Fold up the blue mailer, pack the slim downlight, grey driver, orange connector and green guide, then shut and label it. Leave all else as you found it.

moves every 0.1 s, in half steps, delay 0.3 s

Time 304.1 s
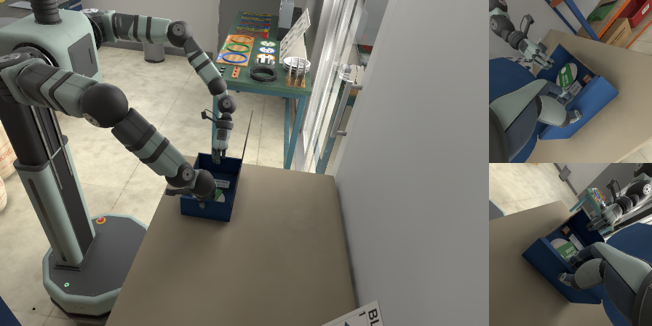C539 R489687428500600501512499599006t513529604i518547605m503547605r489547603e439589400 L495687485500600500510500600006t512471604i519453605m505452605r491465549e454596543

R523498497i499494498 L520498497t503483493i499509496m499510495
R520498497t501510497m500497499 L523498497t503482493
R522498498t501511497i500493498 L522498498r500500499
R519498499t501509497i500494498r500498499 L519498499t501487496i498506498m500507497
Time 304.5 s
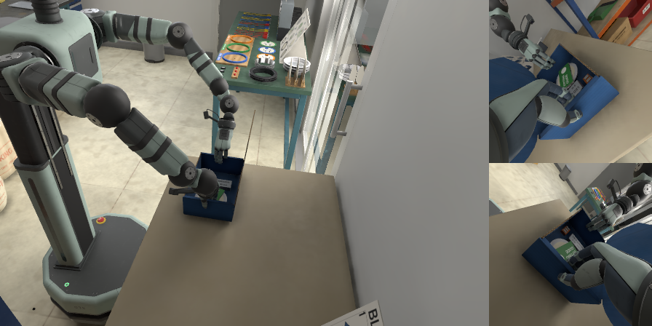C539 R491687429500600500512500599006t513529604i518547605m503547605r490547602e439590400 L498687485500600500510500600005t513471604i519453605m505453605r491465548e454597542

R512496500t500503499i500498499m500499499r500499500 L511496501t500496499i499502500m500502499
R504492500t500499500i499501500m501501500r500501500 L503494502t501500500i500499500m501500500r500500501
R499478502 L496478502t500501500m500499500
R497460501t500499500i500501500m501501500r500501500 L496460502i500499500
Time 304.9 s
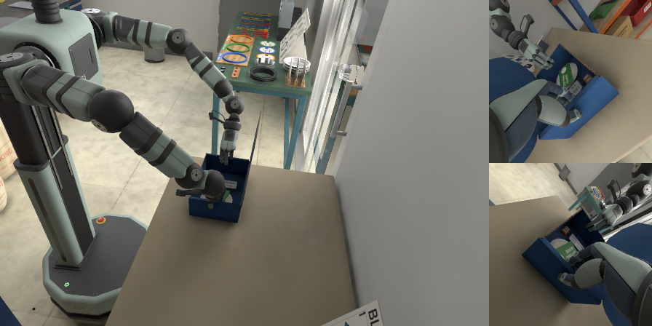C539 R496687428500600500512500599006t513528604i518546606m503547605r490547602e440594402 L503687484500600500510500600005t512470604i520453605m504453605r491464547e454601539

R496446500i500501500m500502500r500501500 L496448502t500501500i500499500m500499500
R495444497500502500500t500497500i500503500m500503500r500503500 L495446504499498502500t500503500i500497500m500497500
R494448490506510506500t500494500i500509500m500508500r500509500 L499452506494490506500t500507500i500492500m500492500r500501502
R493454480511518509500t500491500i500511500m500510500r500511499 L503462506491482511500t500510500i500489500m500489500r500501504
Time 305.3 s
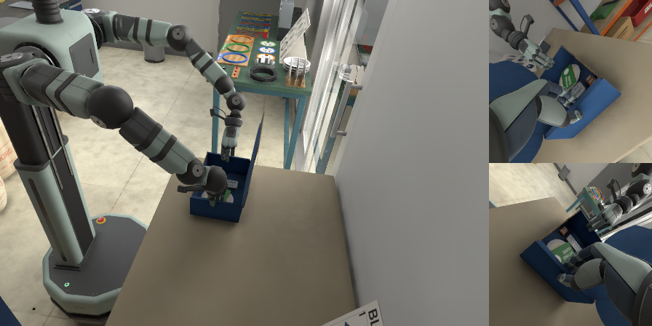C539 R497682428500600500512500599010t513527604i517548606m504549606r490548603e440591402 L503682484500600500509500600009t512472604i520451605m504451606r491464548e454598540

R493460471515526513500t500489500i500512500m500512500r500511499 L508472509488474516500t500512500i500488500m500488500r500501505
R495464465517530514500t500490500i500510500m499510500r500510500 L507478511486470520500t500509500i500490500m501491500r500501504
R496468463519532515500t500494500r500507500 L506480517485468519500r500501503
R496468466519530515500t500498500 L503480520486470517500
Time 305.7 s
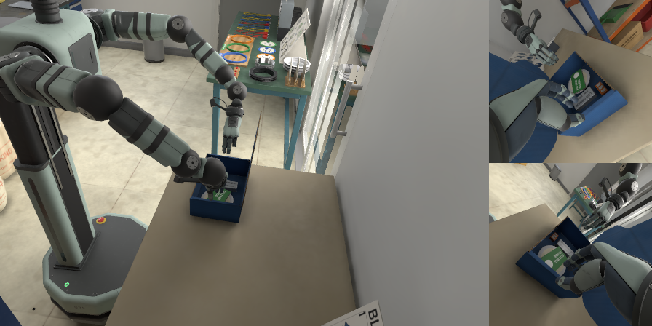C539 R496672425496600506521495598025t513520605i517558606m504558605r490557602e437584398 L504673485495600496501504600025t512480604i520442605m505442605r491465551e454592543

R497470469518530517500 L502482524486470517500m500499500
R501474470516530516500 L500482525485470519500r500500501
R502476471517532514500 L500484528485470519500
R504478472517532514500 L499484530485470519500
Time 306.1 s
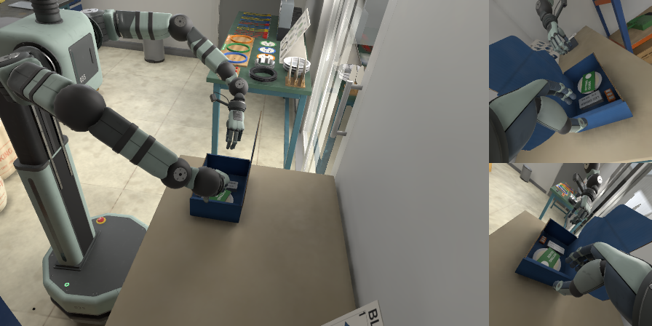C539 R495665417488597521543486589041t513513604i517566606m503566606r490566602e431585389 L505669488483597483477513596039t512487604i520435605m505435605r491466555e454593551

R506480473517532514500 L499486530485470519500
R507482476519530515500 L502486529486470517500
R510486478519530515500 L504486530487470518500
R513488477517532514500 L504486530486470520500
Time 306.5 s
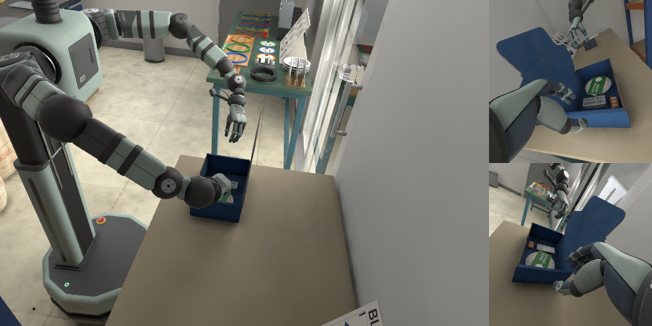C539 R496660411484592536564482575041t513513605i517566606m503566606r490566602e426588383 L505666493476592468454518587040t512487604i520434605m505435606r491466556e452594561

R514490480517532514500 L507488529485468519500
R515490481517532514500 L509490528485468519500
R518492485519532515500 L515490527486470517500
R521494487519530515500 L517492523486470517500e488526521
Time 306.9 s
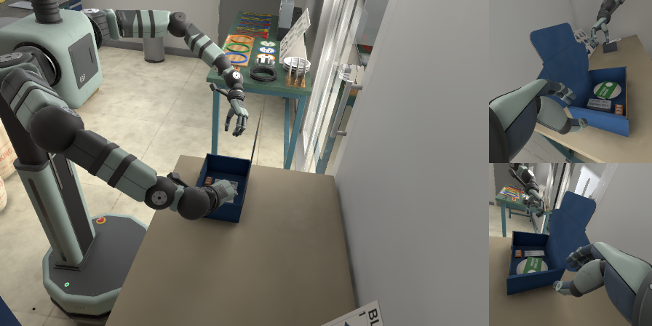C539 R499658407484584552581481556041t513513605i517566606m503566606r490566602e423593379 L507663498472584454434518573040t512487604i520434605m505435606r491466556e449596570

R523500488517530514500 L522492522486470517500
R524502491517532514500 L528494520486470520500
R526502492517532514500 L532494516486470520500
R527504490517530514500 L537494512486470517500
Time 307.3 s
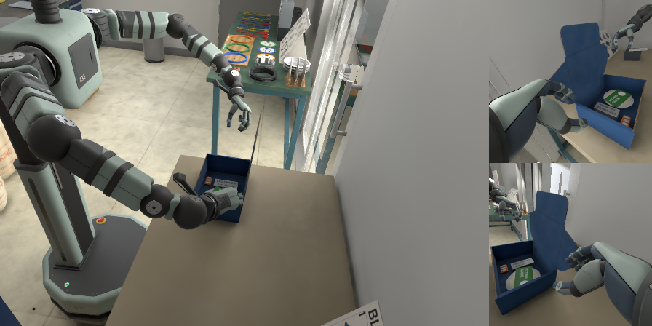C539 R504656403489573567594486531041t513513605i517566606m503566606r490566602e421598378 L511661503474574438416514552040t512487604i520434605m505435606r491466556e445601578

R529506493517530514500 L543496509486468517500
R531508497517532514500 L549498503486470517500
R532508500519532515500 L556498499485470519500
R531508499517530514500 L555498497486472517500
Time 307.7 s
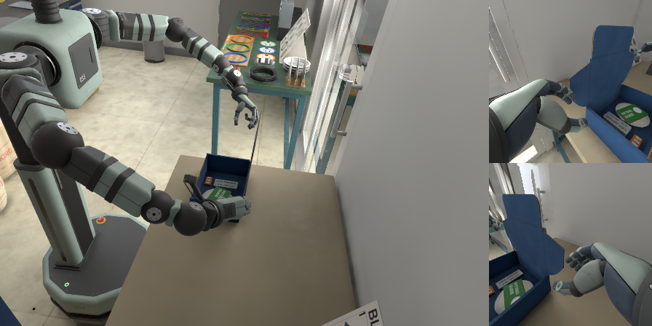C539 R510657401497565576599493510041t513513605i517566606m503566606r490566602e421602378 L518660505478565427406507534040t512487604i520434605m505435606r491466556e445603578

R519506499509518508500 L533498498491480511500
L510498499
R496496502500502500500
hold
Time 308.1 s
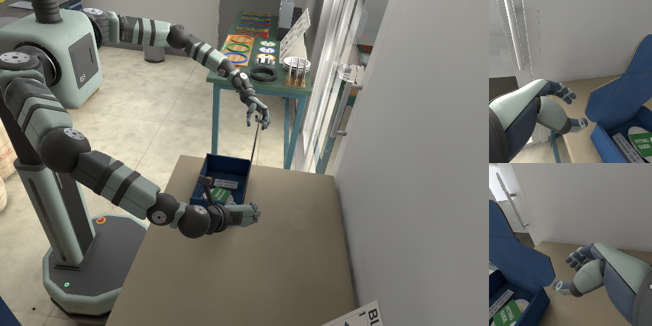C539 R517659401508555583599504489041t513513605i517566606m503566606r490566602e423606380 L530660504487555417401497514040t512487604i520434605m505435606r491466556e447608571

L496498502
hold
hold
Li500499500
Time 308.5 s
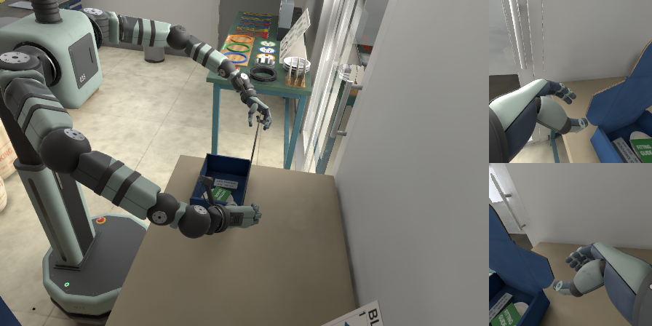C539 R518659401509554584599504487041t513513605i517566606m503566606r490566602e423606380 L531659504488554417401496512040t512487604i520434605m505435606r491466556e448608570

Lt500505501i500493501m500496500r500501504
Lt500514501i499487501m499488501r500499521
Lt500520499i498481499m499481500r498477542
Lt500518498i498484498m498481499r498454542
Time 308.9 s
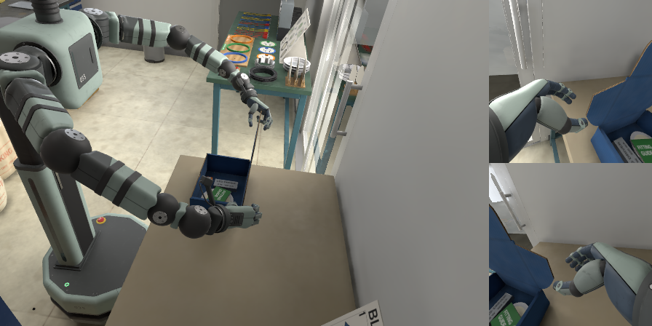C539 R518659401509554583599504487041t513513605i517566606m503566606r490566602e423606380 L531660504488554417401496512043t512488605i520432606m505434606r491467557e448609570

Lm499487499r497446523
Li499496499r500468505
Lr500484498
Lr501493499
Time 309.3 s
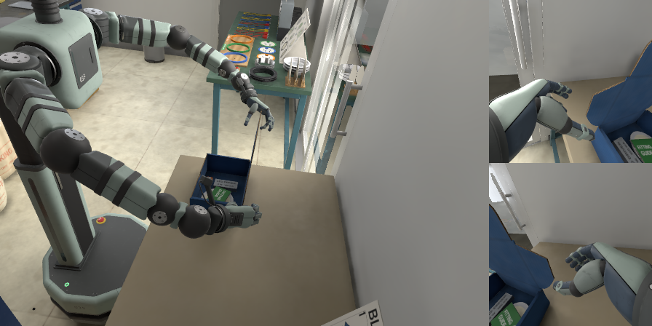C539 R518659401509554583599504487041t513513605i517566606m503566606r490566602e423606380 L531660504488554417401496512081t512509604i518412605m504413605r489427604e448608570

R498498515t500505500i500496500m500496500r500497500 L494498490t500497501i500506501m500503500r500501499
R500498537t500506500i500494500m500494500r500495500 L492498470t500494501i500509501m500507500r500508499
R501498551t500506500i500494500 L491498456t500490501i500511501m500510500r500511500
R501498556t500505500i500495500m500495500r500495500 L489498450t500489501i500510500m500511500r500510500
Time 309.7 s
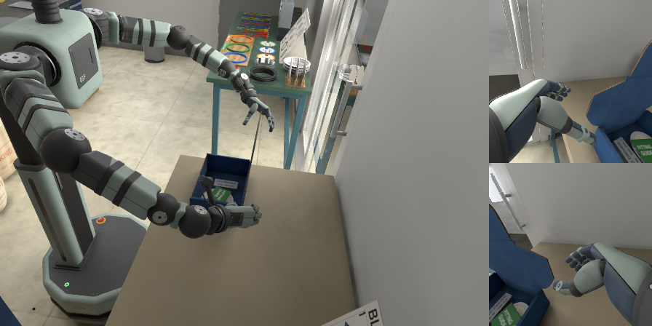C539 R518659402509554583599504487039t513514605i517565606m503565606r490566602e423606380 L531660504488554417401496512081t512510603i518413605m504411605r489412603e448608570

R502498554t500506499i500495499m500498499r500493500 L489498455t500495500i500504500m500504500r500505500
R502498554t499500500i500497500m500498500r500499500 L490498457t500496500i500504500m500505500r500505500
R499498543t500502500i500496500m500496500r500498500 L492498470500502500500t500496500i500504500m500505500r500505500
R499496527t500503500i500495500m500495500r500496500 L495498481r500505500
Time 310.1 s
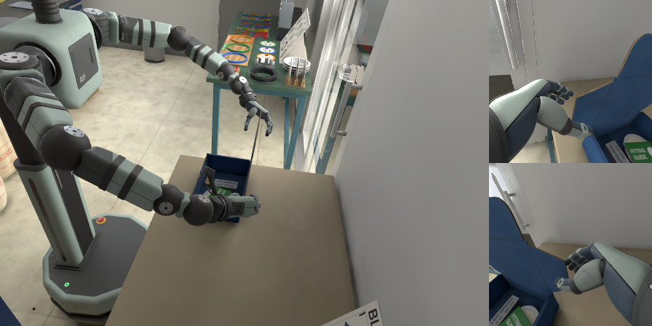C539 R519659411509554583599504487026t513520605i517558606m503559605r490560602e423605380 L530659495488554417401496512063t512499605i517425606m504422605r489424602e449608567

R498496515t500504500i500494500m500495500 L496498491t500496500i500504500m500505500r500505500
R499498511t500504500i500494500m500495500r500495500 L495498493t500497500i500504500m500505500r500505500
R499498511t500504500i500494500m500495500r500495500 L495498493t500496500i500505500m500505500r500505500
R498498512t500504500i500494500m500495500r500495500 L495498493t500496500i500505500m500505500r500505500
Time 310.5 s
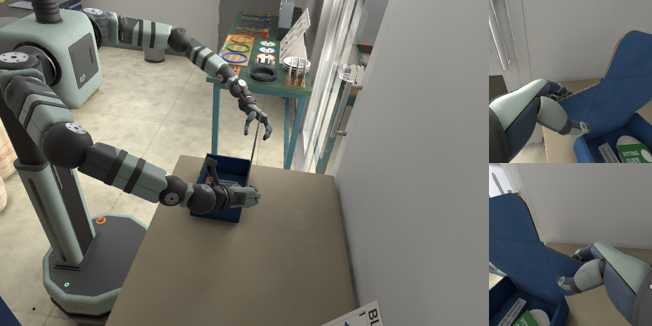C539 R519659418509554583599504487018t513523604i517553605m503554605r490555602e424603381 L529659489487554417401496513055t512496605i517429605m504427605r489429602e450608564

Rt500504500i500494500m500495500r500495500 L496498495t500496500i500505500m500505500r500505500
Rt500504500i500498500m500495500r500495500 Lt500496500i500505500m500505500r500505500
Rt500504500i500500499m500495500r500495500 Lt500496500i500505500m500505500r500505500
Rt500504500i500500499m500495500r500495500 Lt500496500i500506500m500505500r500505500
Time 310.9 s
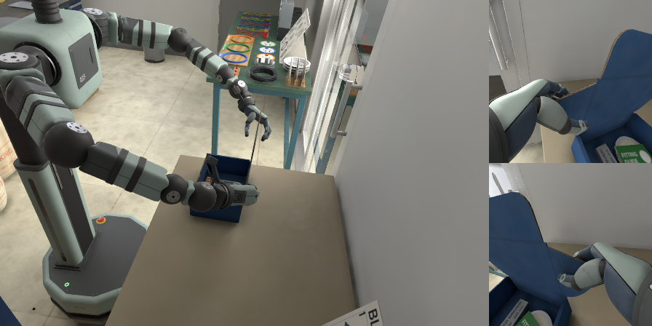C539 R519659420509554583599504487007t513528604i517547606m503548605r490549602e424603381 L528659487487554417401496513045t512491605i517434606m504433606r489435602e450608563

Rt500502499i500499499m500499499r500496500 Lt500495500i500506500m500505500r500505500
Rt501511496i499490496m501497498r500494500 Lt500495500i500506500m500506500r500505500
Rt502520491i499485494m501495497r500497499 Lt500495500i500506500m500506500r500505500
Rt503526488i499485493m501494497r501496498 Lt500494500i500506500m500506500r500505500
